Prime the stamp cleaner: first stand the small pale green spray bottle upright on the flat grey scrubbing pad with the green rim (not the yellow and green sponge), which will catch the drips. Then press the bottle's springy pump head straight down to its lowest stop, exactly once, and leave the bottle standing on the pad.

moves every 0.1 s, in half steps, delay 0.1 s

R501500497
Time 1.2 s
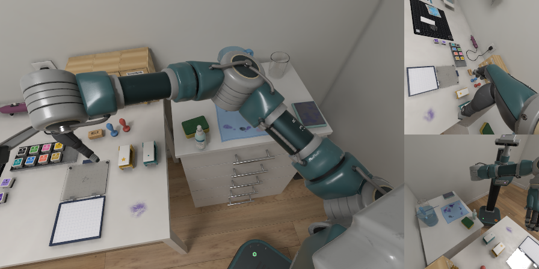C555 R422599314500600500419500559096t515488623i521606624m504606625r487607622l472604602e513575336

R509502501t500506501i500494501m500494500r500494500l500496502
R521504509500502500500t500511501i500489501m500488500r500488500l500491504
R542510520500506500500t500511501i500488501m500488500r500488500
R561516530500510500500t500511500i500489500m500488500r500488500
R578520541500514500500t500506501i500498500m500499500r500494500l501495502
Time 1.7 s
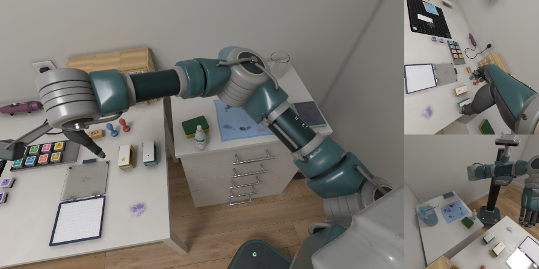C555 R427601317500600500421500561080t515499624i521594626m504594625r488595622l472596606e516576339

R587522548500516500500t500517500i500492500m500496500r500496500l501495503
R592526550500520500500t500501500i500501500m500499500
R594526550499522498500t500511500i500494500m500495500l500498501
R596526549501522497500t500494500i500501500m500498500
R594526550501522497500
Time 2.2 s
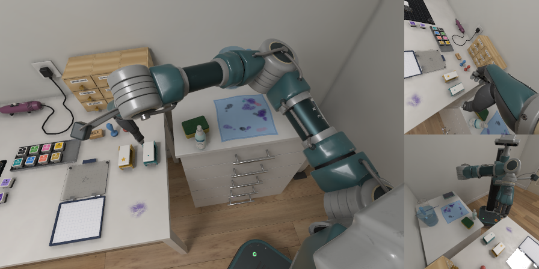C555 R450607330499600499432500573062t515511625i521587626m504589625r488589622l473591609e535580353

R594530550500522500500
R592534550499522498500t500497499
R591538549499520498500
R589542547501518497500
R582546541502514499500
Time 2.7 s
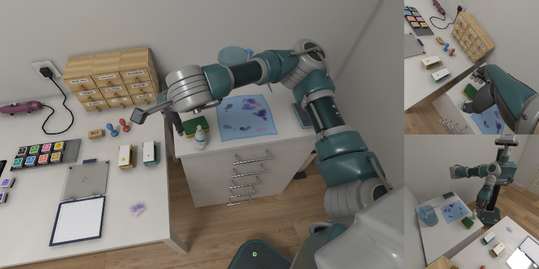C555 R474616343499600500447500585068t515505624i521588626m504588625r488589622l472591609e557586361

R569546536500510500500
R553538527499506498500
R537528518
R520516507
R507506502
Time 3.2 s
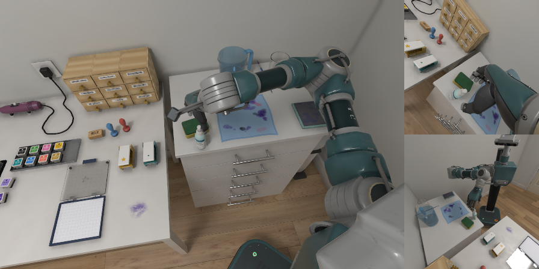C555 R489626350500600500452500588068t515505624i521588626m504588625r488589622l472591609e575593362

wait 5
R500498496
hold
R500498496
hold
hold
R497510499t500504500i500498500m500497500r500497500l500495501
R496524501t500506500i500492500m500495500r500491500l500493501
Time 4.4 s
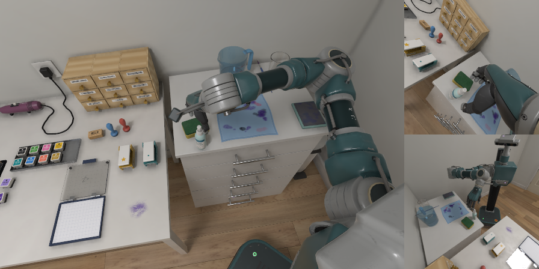C555 R489626350500600500452500588068t515505624i521588626m504588625r488589622l472591609e576593362

R496544506t500506500i500490500m500495500r500494500
R494558507t500505500i500496500m500495500r500495500l500496500
R495568504t500505500i500497500m500495500r500496500l500497500
R498570501t500501500m500499500r500497500
R501560497t500505500i500495500m500499500
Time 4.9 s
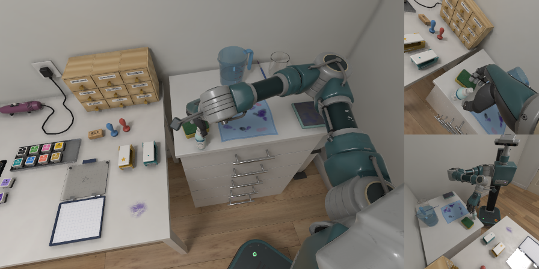C555 R488638352500600500452501588053t515513624i521580626m504581625r488581622l473582610e576598363

R501546497t500501500i500498500m500498500r500498500
R499532498t500505500i500494500m500495500r500495500l500497500
R501524497t500504500i500494500m500495500r500495500
R501514497t500504500i500494500m500495500r500495500l500497500
R501504497t500504500i500493500m500495500r500495500l500497500
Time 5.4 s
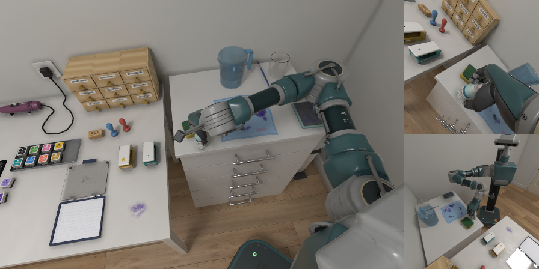C555 R488649352500600500452501588043t515517624i521573626m504577625r488575622l472579610e577602363

Rt500504500i500493500m500495500r500495500l500497500
Rt500504500i500493500m500495500r500495500l500497500
Rt500499500i500498499m500495500r500495500l500496500
Rm500495500r500495500l500496500
Rm500495500r500495500l500496500
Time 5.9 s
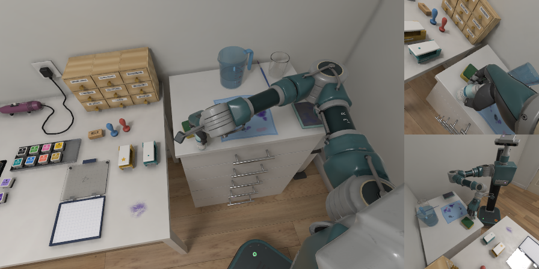C555 R488650352500600500452500588033t515520624i521566626m504569625r488568622l472574610e577602363

Rt500504500i500498500m500500499r500495500l500494500
R501488497t501512498i500495499m500499499l500491500
R501474497t501518496i500492498m500498498
R499458498t501518496i499490497m500495498e502480499
R499450496t500511498i499492498m500496499
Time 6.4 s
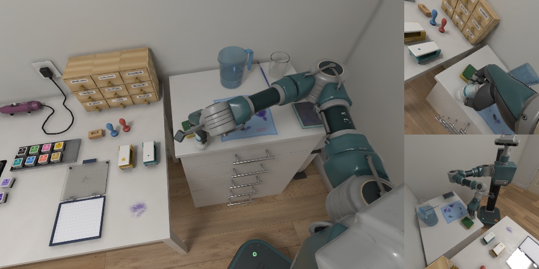C555 R488648352500600499452501588030t515522624i521566625m504568625r488561622l472564610e577602363

R499454496t500511498i499491498m500495499
R501466497t501513497i500490497
Rt501516497m500494498
R501494497
hold
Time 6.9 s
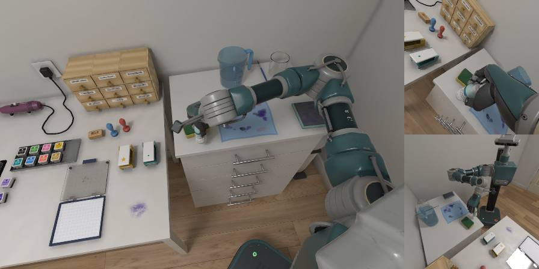C555 R488639352500600500452500588030t515522624i521565625m504568625r488561622l472563610e577598363

hold
R513492501
R533486507
R560480516501504502500
R579478521
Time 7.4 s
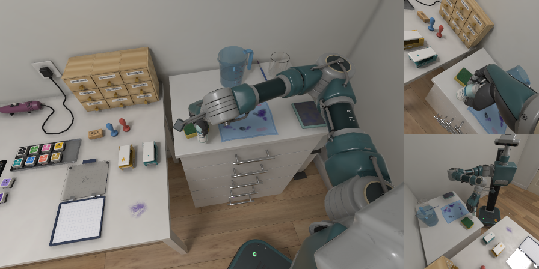C555 R491638353500600500452500588030t515522624i522565625m503568625r488561622l472563610e580598362

R594480528500506500500
R605486533501508497500
R609492533501508497500
R611496532500508500500
R611498532500508500500
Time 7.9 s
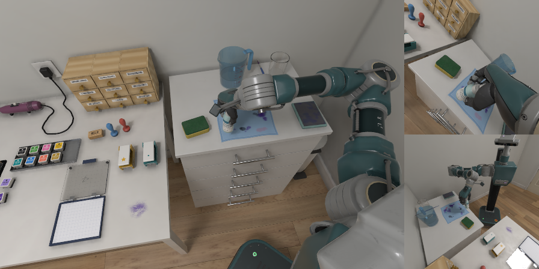C555 R515634361500600500457500590030t515522624i522565625m503568625r488561622l472563610e606600355

R611498532499510498500
R611500532499510498500e599524417
R611500532500510500500e590532412
R612498534500510500500
R612498534502510499500
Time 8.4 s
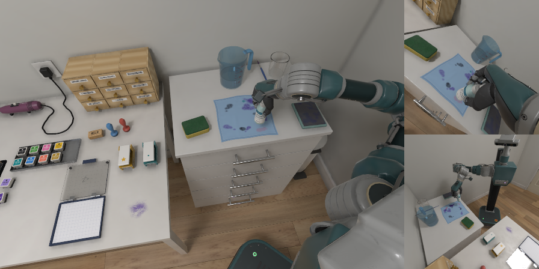C555 R543634369500600500465500594030t515522624i522565625m503568625r488561622l472563610e632605335

R611498532501510497500e562520410
R611498532501510497500e551522414
R609498533500508500500e540526420
R609502533500508500500e530524428
R607506532500508500500
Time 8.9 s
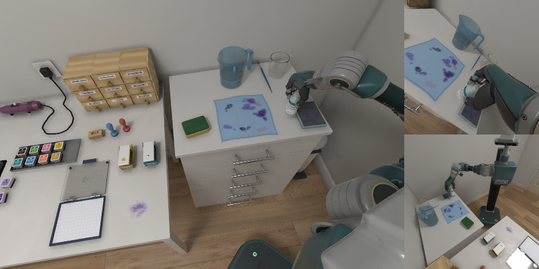C555 R572634378500600500473500596030t515522624i522565625m503568625r488561622l472563610e646611313

R599512530
R574532521499504498500
R544548513e508518469
R517546504
R503534501502500499500
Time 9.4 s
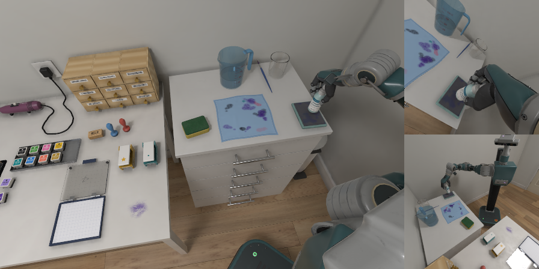C555 R594640384500600499477501597030t515522624i522565625m503568625r488561622l472563610e651615300

R497522499
R497516499
R497510499
hold
hold
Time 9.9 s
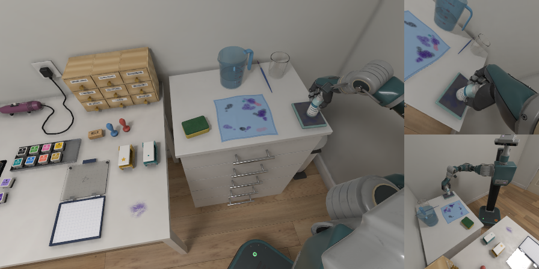C555 R594646384500600500477500597030t515522624i522565625m503568625r488561622l472563610e651616297

Rt500508499i499495499m501497500
R498498501t500499500i500499500m500499500
Ri500501500m500501500r500501500l500501500
R499500498t500499500i500502500m500502500r500502500l500502500
Rt500499500i500503500m500503500r500503500l500503500
Rt500498500i500503500m500503500r500504500l500504500
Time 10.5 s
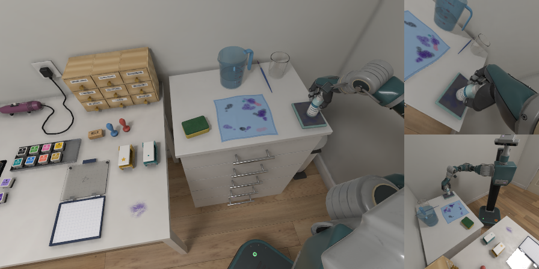C555 R594646384500600500477500597034t515520625i521567625m504569626r488563622l472564610e651616298

Rt500493500i500510500m500508500r500513500l500512500
R497496499t500492500i500513500m500511500r500518500l499518500
R497484499t500495500l500515500
R497466499l501508499
R499444498503500503500e497500510
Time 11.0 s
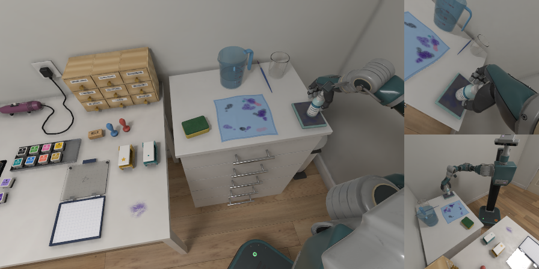C555 R594644384500600500477500597054t515512625i521581625m504581626r488581622l472583610e651616297

R501426497508500505500e498506505
R504422494517500511500e500516489
R505428492525500514500e503522473
R507444491522500513500e504524471
R504460494515500507500e501516485
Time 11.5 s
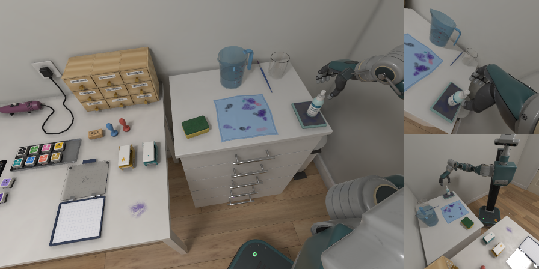C555 R595627384492599514478485596054t515512625i521581625m504582626r488582622l473584609e651618296

R502480499508500503500
R498492501
hold
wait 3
R496500500
R494502500
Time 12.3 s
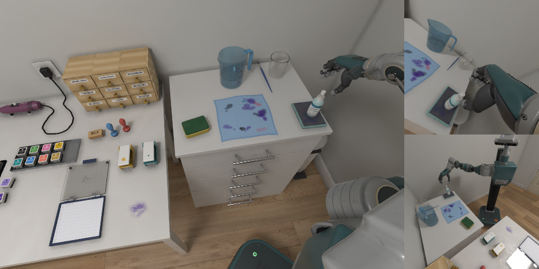C555 R596623384490598519478480595054t515512625i521581625m504582626r488582622l473584609e651620294

hold
hold
hold
Rt505502500i500504500
Rt530518498i501519498m500511501r500504500l500501500
Rt550541486i503540489m500534499r499515500l497508498
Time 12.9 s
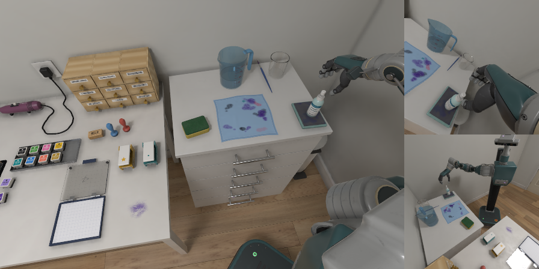C555 R596623384490598519478480595055t518513625i522584626m504582626r488582622l473584609e651620294

Rt549561469i504547481m501555489r497539494l493517494
Rt520569456i504540476m501556477r495553480l489532482
Rt488556461i502522482m501537477r496544477l491530479
Rt481532478i501510490l495519484
Rt491510493i499500501m500504496
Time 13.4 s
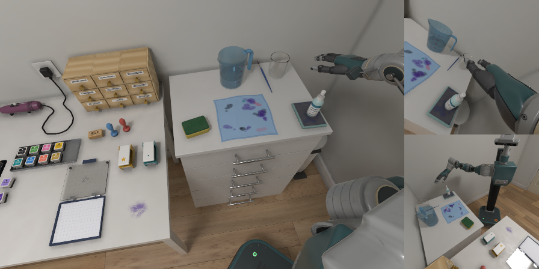C555 R596623384490598518478480595033t563597579i526640600m504650605r483640603l461618590e651620294

Rt499494505i494478519m499483512r500496504l499500500
Rt495479512i491445529m499430521r502450521l501483512
Rt484465512i492420522m501399489r506408502l509441513
Rt472457502i497431507m502416460r507409463l516422483
Rt471462493i500458497m503461456r505448446l513440461
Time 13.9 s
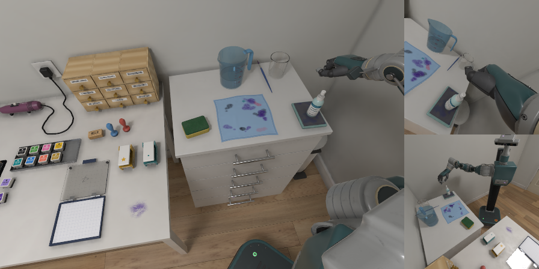C555 R596623384490598518478480595000t547577588i516576629m504563612r487570615l466581603e651620294

Rt479475494l510477462
Rm501498493
Rt497497499i501496499m500500495r500500497l501500495
R497506499t498498499i500498500m500500496l500500498
R499518498
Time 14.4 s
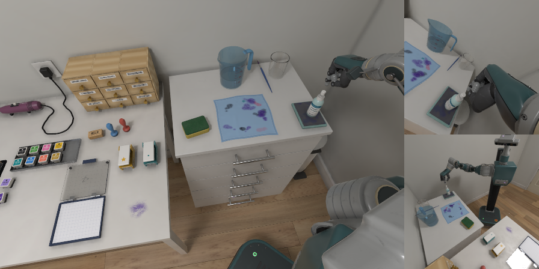C555 R596623384490598519478480595000t522545582i517549625m506544576r490540566l477539561e651620294

R499528498t499499499
R499530498
R497526499
R497522499
R497520499e498512494
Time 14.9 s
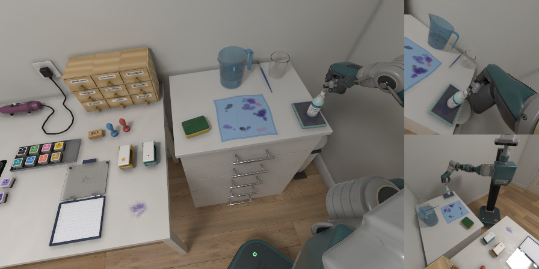C555 R596629384490598519478479595000t521544580i517546624m506544574r490540566l477539560e651621291

R499524498e498514494
R498524501i500502501
hold
hold
R500508500
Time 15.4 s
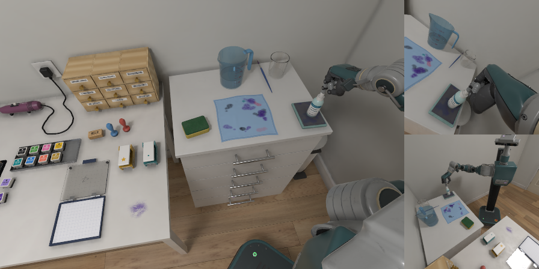C555 R596631384489597520478478595000t521544580i518547624m506544574r490540566l477539560e651623290

R500498500i499502501
R497482499
R497468499
R497450499e500486522
R497438497i500501500e495484532
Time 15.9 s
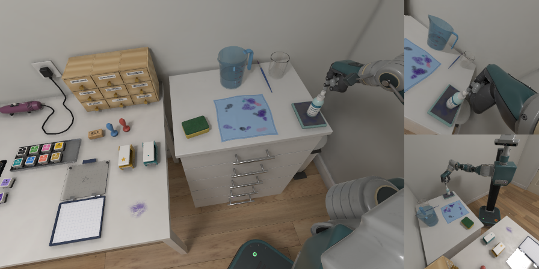C555 R596627384490598518478480595000t521544580i517547624m506544574r490540566l477539560e651621292

R495444498
R496460500
R498480501i500502501
Ri500502501
hold
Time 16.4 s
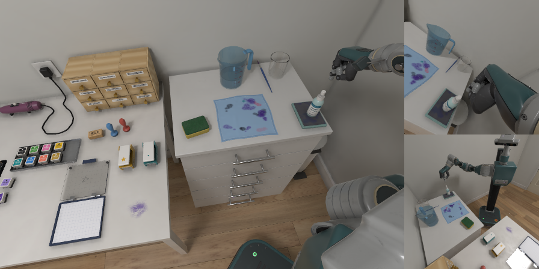C555 R596616384490598519478480595000t521544580i518546624m506544574r490540566l477539560e651617297

hold
hold
hold
hold
hold
